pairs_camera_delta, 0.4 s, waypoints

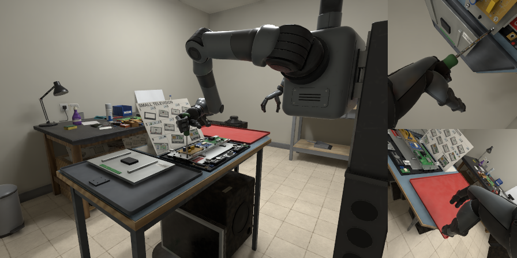R 508 -124 1379, 1 98 21, -98 -4 22, 63, tips 16 7 123, 27 86 125, 6 86 125, -16 86 121. L -30 3 864, 9 39 -91, 97 -26 -2, 30, tips 17 6 124, 24 -40 68, 6 -40 66, -13 -38 60. Base. Camera 370, -1 -98 -22

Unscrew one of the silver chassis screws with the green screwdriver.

R: position x=+0 y=+0 z=+0 grip=-1 thumb thumb_x=+0 thumb_y=+1 thumb_z=+0 index index_x=+0 index_y=-1 index_z=+0 middle middle_x=+0 middle_y=+1 middle_z=+0 ring ring_x=+0 ring_y=+0 ring_z=+0 | L: position x=+18 y=-1 z=+4 rotation rx=-0.3 ry=-17.1 rz=-3.7 grip=+1 thumb thumb_x=+0 thumb_y=+0 thumb_z=+0 index index_x=+0 index_y=-1 index_z=-2 middle middle_x=+0 middle_y=-2 middle_z=-6 ring ring_x=+0 ring_y=-2 ring_z=+0 | base forward=+0 left=+0 turn_left=+0.0
